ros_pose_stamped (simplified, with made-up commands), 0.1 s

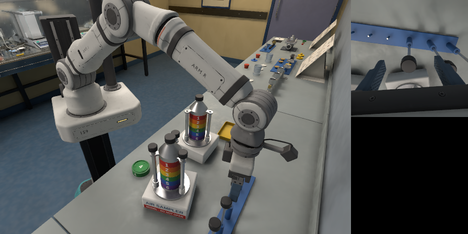R 682 262 176, -1 0 -100, 61 -79 -1, 83. Base. Camera 895 -47 613, -72 42 -56, 51 86 0
pose: {position: {x: 0.6823, y: 0.2617, z: 0.1764}, orientation: {x: -0.946, y: -0.323, z: 0.002, w: 0.002}}
gripper: {position: 0.0827}
base: {forward: 0.0000, left: 0.0000, turn_left: 0.000}

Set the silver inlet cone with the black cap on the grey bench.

pose: {position: {x: 0.6822, y: 0.2620, z: 0.1792}, orientation: {x: -0.947, y: -0.323, z: 0.002, w: 0.002}}
base: {forward: 0.0002, left: 0.0000, turn_left: 0.000}
